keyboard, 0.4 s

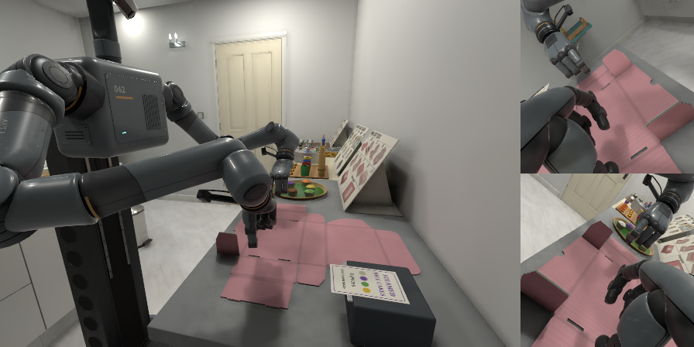R -13 292 517, 2 99 10, 24 -11 96, 23, tips 17 19 107, 26 73 109, 6 44 75, -13 40 67. L 49 287 766, -3 99 -10, 25 11 96, 23, tips 17 -19 107, 26 -74 109, 6 -44 75, -13 -40 67. Base. Camera 362, -1 25 97, 100 2 0

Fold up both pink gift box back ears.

R> d65 f22 s47 L> d81 f21 w11
